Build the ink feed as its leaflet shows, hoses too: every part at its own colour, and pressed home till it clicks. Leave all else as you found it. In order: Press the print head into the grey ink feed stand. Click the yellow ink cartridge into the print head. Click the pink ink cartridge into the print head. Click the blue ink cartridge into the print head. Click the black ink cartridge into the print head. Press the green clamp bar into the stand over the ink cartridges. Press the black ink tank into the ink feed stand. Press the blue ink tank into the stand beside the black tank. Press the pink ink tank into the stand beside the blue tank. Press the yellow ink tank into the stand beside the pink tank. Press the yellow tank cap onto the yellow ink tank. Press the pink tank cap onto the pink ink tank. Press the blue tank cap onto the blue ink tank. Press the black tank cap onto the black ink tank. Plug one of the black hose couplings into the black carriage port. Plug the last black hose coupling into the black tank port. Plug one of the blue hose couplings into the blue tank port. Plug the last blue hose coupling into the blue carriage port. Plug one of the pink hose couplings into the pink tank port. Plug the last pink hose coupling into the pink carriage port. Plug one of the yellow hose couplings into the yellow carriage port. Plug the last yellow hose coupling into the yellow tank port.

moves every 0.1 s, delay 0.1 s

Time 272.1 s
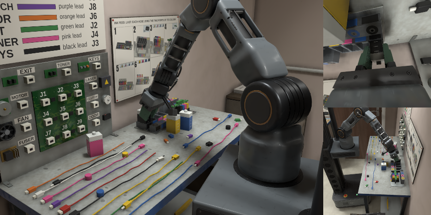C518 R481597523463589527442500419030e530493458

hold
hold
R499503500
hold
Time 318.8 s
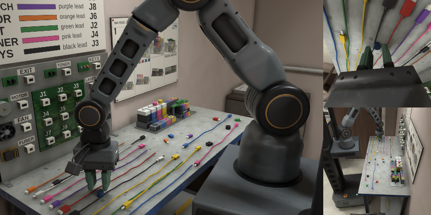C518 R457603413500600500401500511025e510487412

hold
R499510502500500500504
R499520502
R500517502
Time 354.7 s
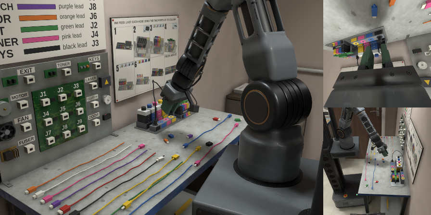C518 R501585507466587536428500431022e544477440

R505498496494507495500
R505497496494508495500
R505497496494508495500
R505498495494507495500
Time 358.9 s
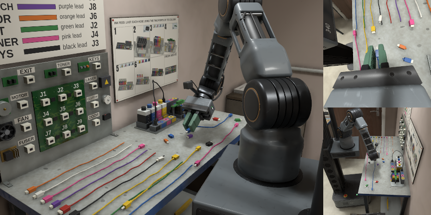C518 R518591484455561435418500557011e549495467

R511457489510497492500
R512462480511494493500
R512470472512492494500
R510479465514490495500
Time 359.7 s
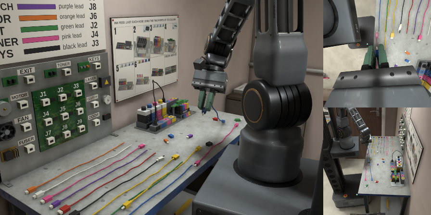C518 R528570459477588459407493536011e556471421

R493502496514494507500
R486503517518495511500
R482504533524493514500
R479504542528491515500
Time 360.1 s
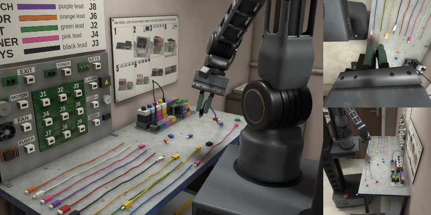C518 R524571460470593479406474523011e559470409

R479504545530489513500
R481504543530487511500
R483504539529486508500
R485505536527486505500
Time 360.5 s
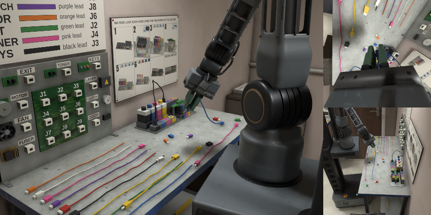C518 R515572478454588511411455490011e558470413

R485505534525485502500
R485504534523484500500
R485503536521484498500
R485502539519483497500
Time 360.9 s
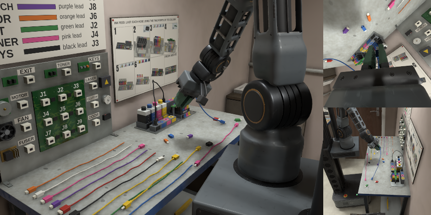C518 R509574492448580529418462456011e555471423

R484505542517483494500
R484508542515483492500
R484514540512484491500
R484520538509486490500
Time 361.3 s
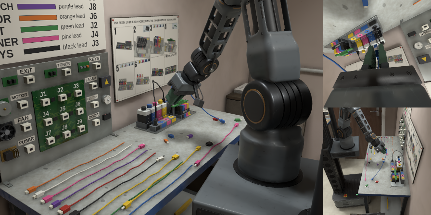C518 R503577509447578534430483431011e549475436

R486527533506489490500
R488533524504492491500
R493534515503495493500
R497532508
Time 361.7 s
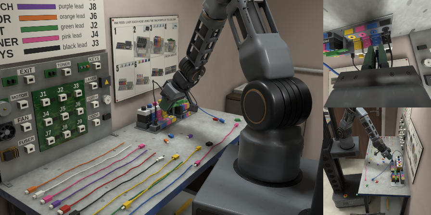C518 R498589521453582533440498420011e543483451

R499524504500499498500
R499513501
R499504500500500500500
hold
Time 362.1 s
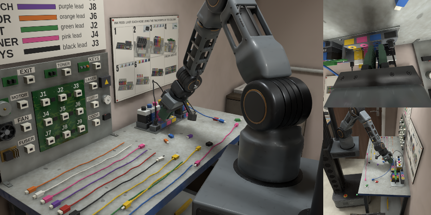C518 R497597523455583533441500419011e539489458

hold
hold
hold
hold
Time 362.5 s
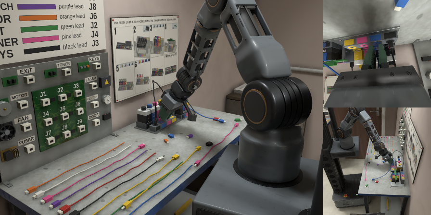C518 R497598523455583533441500419011e539489458

hold
hold
hold
hold
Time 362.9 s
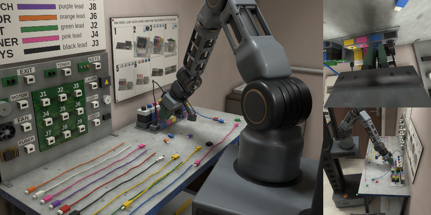C518 R497598523455583533441500419011e539489458

hold
R499504500
R499507500
R499508500
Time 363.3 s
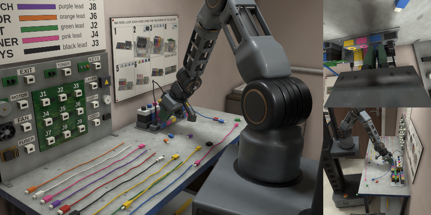C518 R497599523455583533441500419011e539489458

R500509500
R500511501
R499514501500500500500
R499513501
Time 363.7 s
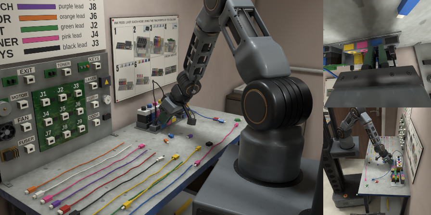C518 R497602523454582533441500419011e538491460

R499508501
R500504500
R500500499
hold
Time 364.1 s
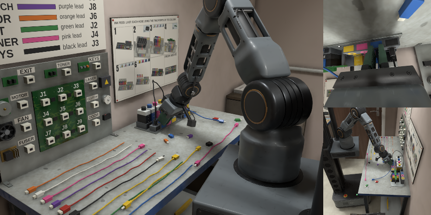C518 R497602523454582534441500419011e538492461

hold
R500500499500500500514
R500500499500500500511
hold
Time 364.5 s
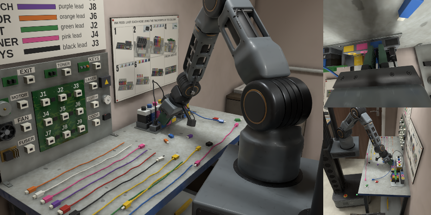C518 R497602523455583534441501419011e538492461

hold
hold
hold
hold
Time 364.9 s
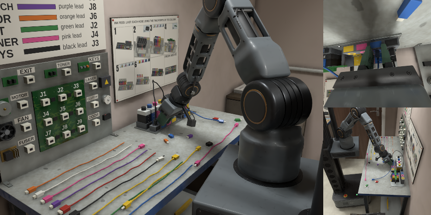C518 R497602523455583534441500419022e538492461

hold
R507488496
R513478492499499500500
R519479494496499496500
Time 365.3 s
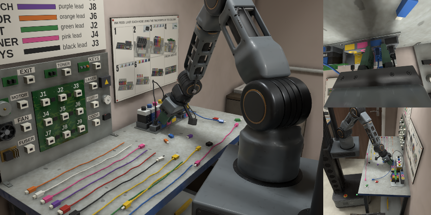C518 R498599522455583533441500419022e539490459

R522489499494499492500
R523493502493498490500
R525495503491498489500
R530497506489498486500
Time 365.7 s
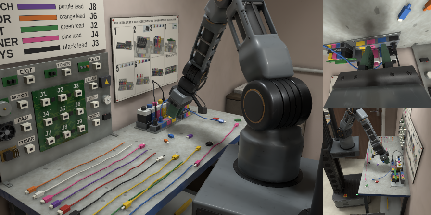C518 R508594521463590525443499418022e543486455

R534501510487498483500
R536502511486497481500
R536502511486497481500
R536502512486498481500
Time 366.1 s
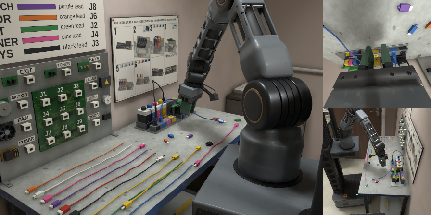C518 R522594524485599506446497416022e545488459

R533502510488498482500
R526501507490498485500
R529499506489498483500
R540499510485497477500
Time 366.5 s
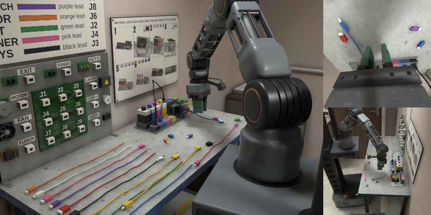C518 R535594528509599489447496415022e546494466

R549502514482497473500
R551506516481497471500
R540512513485498476500
R525518509491499484500
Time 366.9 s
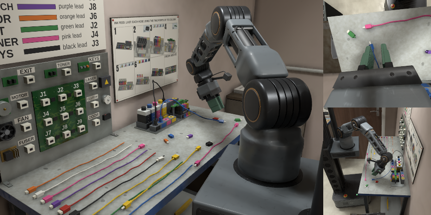C518 R555595534546583467448494414022e546508477

R511516504496499492500
R504511500
hold
hold
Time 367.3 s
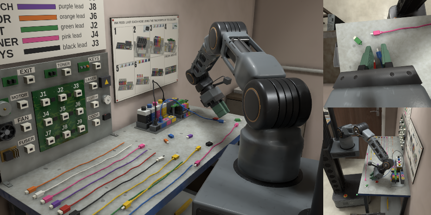C518 R559601535554575463449495414022e546519482

hold
R499505500499501497500
R498510500498503495500
R498512500497504494500
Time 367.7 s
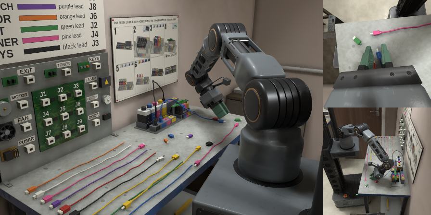C518 R559602535556574462448495415022e545521483

R499510500497503494500
R499506499
hold
R500500500
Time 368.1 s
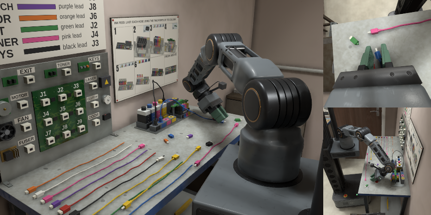C518 R559605535559569457444496417022e544528485

hold
R500500500500501500478
hold
hold
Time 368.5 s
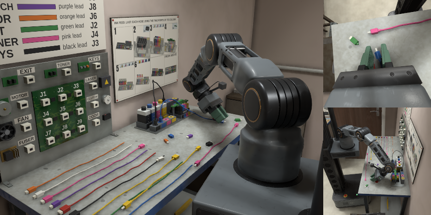C518 R559605535558569457444496417022e544528485

hold
hold
hold
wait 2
R502494490
